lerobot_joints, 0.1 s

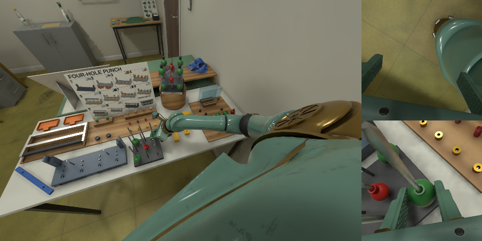R joints 27 41 -51 101 52 -49 -161, 487 -155 840, 51 43 -74, 64 -77 0, 37. L joints -47 53 -14 126 39 -71 62, 97 336 749, 0 0 -100, 0 -100 0, 110. Torso joints 387. Base. Head -38 51. Camera 109 -46 1418, 49 -39 -78, -62 -79 0
{"right_j1.pos": 27.1, "right_j2.pos": 41.2, "right_j3.pos": -50.7, "right_j4.pos": 100.7, "right_j5.pos": 51.8, "right_j6.pos": -49.3, "right_j7.pos": -160.9, "right_grip.pos": 34, "left_j1.pos": -47.0, "left_j2.pos": 53.0, "left_j3.pos": -13.8, "left_j4.pos": 125.6, "left_j5.pos": 39.2, "left_j6.pos": -70.6, "left_j7.pos": 61.7, "left_grip.pos": 100, "t1.pos": 386.9, "forward.pos": 0.0, "left.pos": 0.0, "turn_left.pos": 0.0, "pan.pos": -38.2, "tilt.pos": 51.1}

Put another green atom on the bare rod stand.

{"right_j1.pos": 26.9, "right_j2.pos": 40.6, "right_j3.pos": -51.5, "right_j4.pos": 98.8, "right_j5.pos": 50.4, "right_j6.pos": -47.2, "right_j7.pos": -161.2, "right_grip.pos": 47, "left_j1.pos": -47.0, "left_j2.pos": 53.0, "left_j3.pos": -13.8, "left_j4.pos": 125.7, "left_j5.pos": 39.2, "left_j6.pos": -70.7, "left_j7.pos": 61.7, "left_grip.pos": 100, "t1.pos": 386.6, "forward.pos": 0.0, "left.pos": 0.0, "turn_left.pos": 0.0, "pan.pos": -38.1, "tilt.pos": 51.1}
